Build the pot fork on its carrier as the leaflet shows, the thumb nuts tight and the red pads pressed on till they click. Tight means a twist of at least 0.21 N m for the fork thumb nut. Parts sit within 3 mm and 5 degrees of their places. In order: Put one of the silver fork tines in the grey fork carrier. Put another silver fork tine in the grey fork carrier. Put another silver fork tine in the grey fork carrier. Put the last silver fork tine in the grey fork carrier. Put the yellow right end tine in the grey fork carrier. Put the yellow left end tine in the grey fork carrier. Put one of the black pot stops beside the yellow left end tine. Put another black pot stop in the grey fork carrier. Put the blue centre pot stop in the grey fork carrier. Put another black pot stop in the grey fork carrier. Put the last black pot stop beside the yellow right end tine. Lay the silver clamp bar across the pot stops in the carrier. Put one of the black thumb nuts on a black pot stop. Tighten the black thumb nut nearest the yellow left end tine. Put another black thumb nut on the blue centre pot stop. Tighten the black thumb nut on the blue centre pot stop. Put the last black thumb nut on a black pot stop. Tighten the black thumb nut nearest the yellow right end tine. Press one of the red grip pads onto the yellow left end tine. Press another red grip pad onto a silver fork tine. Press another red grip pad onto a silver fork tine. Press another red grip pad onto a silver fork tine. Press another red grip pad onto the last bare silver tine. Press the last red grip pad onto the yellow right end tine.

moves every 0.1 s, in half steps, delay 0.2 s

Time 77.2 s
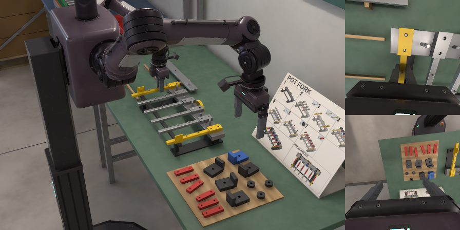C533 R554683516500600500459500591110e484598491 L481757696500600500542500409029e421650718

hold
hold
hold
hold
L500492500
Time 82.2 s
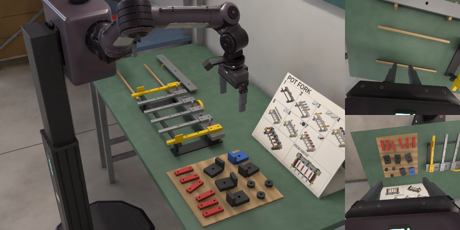C533 R546690554503600506462496592110e474605526 L445737754500600500552500415031e375646753

R484546467506510501500e489544468
R482552476508510501500e492552469
R481558484507508503500e496556471
R479562495507504503500e501560474
R480564507508500504500e504562478
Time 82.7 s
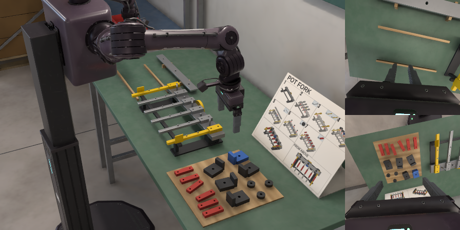C533 R543703547503599512469490595110e471618517 L445737754500600500552500415031e375646753

R482564516506498505500e510562483
R483562525504496505500e517560490
R486560532502492503500e521558495
R488556538502490503500e523552498
R492550543501488502500e531550505
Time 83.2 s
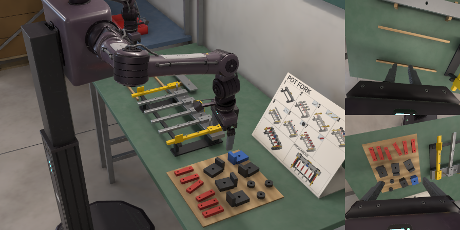C533 R538722553498598517466483593110e473635513 L445737754500600500552500415031e375646753

R494544544498484501500e532542507
R496538542497484500500e535536511
R496532542496484501500e537530513
R501522539494482499500e537524517 Le504500502
R502520533493482497500e536518519
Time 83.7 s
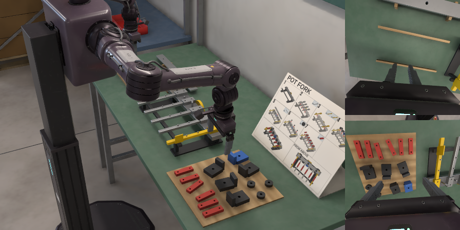C533 R538734565494599514453485587110e481645515 L445737754500600500552500415031e375646753

R505514528492484496500e533510518
R505510524492486496500
R507506520491486494500
R508502514491486494500
R507500510494488495500e519500513
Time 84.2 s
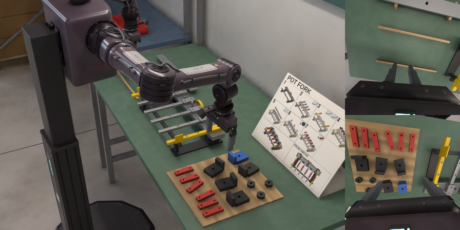C533 R540737572496600506441493580110e489648520 L445737754500600500552500415031e375646753

R507500507495492496500e518500512
R506500505495494496500e517502510
R504498502495494496500e513502508
R501496502e509500506
Re509500506 Le503508500
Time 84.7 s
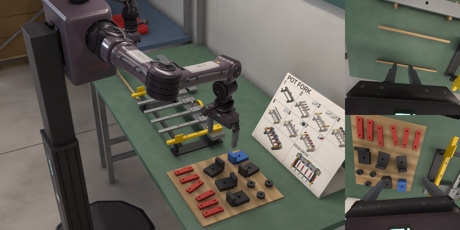C533 R542737574500600501434499575110e493649522 L445737754500600500552500415031e375645753

Re508500504
hold
hold
hold
hold
